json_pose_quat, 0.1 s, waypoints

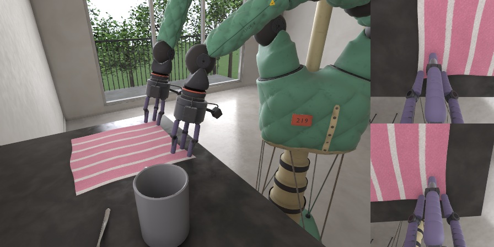R 286 -568 21, 17 -18 -97, -29 -95 13, 40. L 458 -398 21, 18 -18 -97, -29 -95 13, 39. Camera 947 -228 333, -87 -28 -41, -29 96 -3
{"right": {"position": [0.286, -0.568, 0.021], "rotation": [0.079, 0.982, -0.142, 0.099], "gripper": 0.040}, "left": {"position": [0.458, -0.398, 0.021], "rotation": [0.078, 0.982, -0.139, 0.100], "gripper": 0.039}}

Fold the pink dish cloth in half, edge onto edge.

{"right": {"position": [0.274, -0.564, 0.026], "rotation": [0.024, 0.989, -0.142, 0.027]}, "left": {"position": [0.455, -0.386, 0.026], "rotation": [0.022, 0.990, -0.140, 0.027]}}
